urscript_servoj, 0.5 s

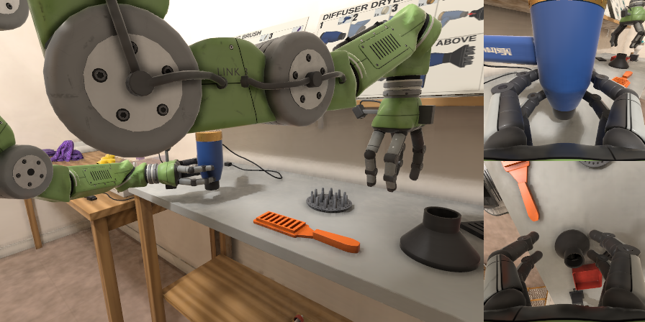R joints 16 5 74 32 59 -145 56, 546 -333 137, 0 1 -100, 97 -25 0, 77, tips 18 -47 146, 18 46 147, -18 47 147, -18 -47 147. L joints 26 -33 53 60 118 -85 13, 519 144 92, 70 -72 0, -72 -70 0, 68, tips 18 43 146, 18 -42 146, -18 -34 146, -18 35 146. Torso joints 738. Base. Camera -17 -416 293, 76 61 -22, 62 -78 -4
servoj([0.2868, 0.0867, 1.2992, 0.5610, 1.0229, -2.5394, 0.9807]) # right
rq_move(99) # right
set_thumb([0.018, -0.047, 0.146]) # right
set_index([0.018, 0.046, 0.147]) # right
set_middle([-0.018, 0.047, 0.147]) # right
set_ring([-0.018, -0.047, 0.147]) # right
servoj([0.4482, -0.5780, 0.9172, 1.0422, 2.0661, -1.4881, 0.2284]) # left
rq_move(117) # left
set_thumb([0.018, 0.043, 0.146]) # left
set_index([0.018, -0.042, 0.146]) # left
set_middle([-0.018, -0.034, 0.146]) # left
set_ring([-0.018, 0.035, 0.146]) # left
set_torso([0.738])
set_base([0.000, 0.000, 0.0000])

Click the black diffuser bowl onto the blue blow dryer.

servoj([0.4339, 0.2503, 1.0792, 0.5652, 0.9251, -2.4156, 0.7696]) # right
rq_move(98) # right
set_index([0.018, 0.047, 0.147]) # right
servoj([0.4473, -0.5784, 0.9166, 1.0434, 2.0681, -1.4885, 0.2247]) # left
rq_move(146) # left
set_thumb([0.018, 0.015, 0.141]) # left
set_index([0.020, -0.001, 0.134]) # left
set_middle([-0.016, 0.006, 0.131]) # left
set_ring([-0.016, -0.006, 0.131]) # left
